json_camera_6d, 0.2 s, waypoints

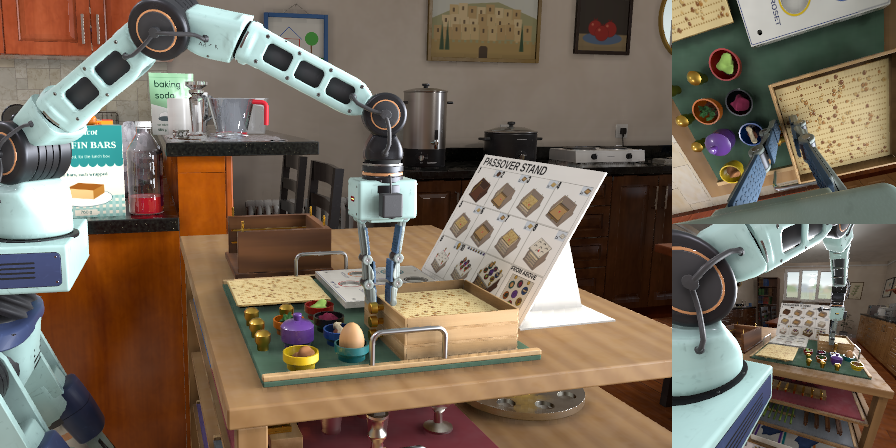R 71 109 1090, -1 99 17, 96 -4 26, 21. Base. Camera 376, 1 -98 -17
{"arm": {"position": [0.071, 0.109, 1.090], "rotation": [-0.262, -0.165, 0.951, 0.965, -0.040, 0.260], "gripper": 0.021}, "base": [0.000, 0.000, 0.000]}

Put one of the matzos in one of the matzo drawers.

{"arm": {"position": [0.070, 0.110, 1.091], "rotation": [-0.263, -0.167, 0.950, 0.965, -0.035, 0.261], "gripper": 0.022}, "base": [0.000, 0.000, 0.000]}
